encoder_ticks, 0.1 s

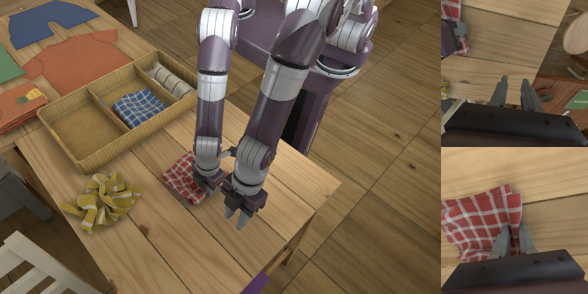R joints -37 80 3 66 -4 32 40, 451 95 14, 0 -4 -100, 0 100 -4, 22. L joints 9 36 33 87 -1 10 -9, 506 264 146, 24 4 -97, 0 100 4, 30. Torso joints 818. Base. Camera 743 462 831, -42 -44 -79, -72 69 -1
1627,2958,2086,2797,2003,2415,2507,22,2156,2454,2421,3043,2041,2159,1944,30,818,0,0,2048

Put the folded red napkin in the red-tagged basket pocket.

1630,2962,2086,2794,2001,2421,2505,17,2155,2454,2420,3043,2041,2159,1944,30,817,0,0,2048
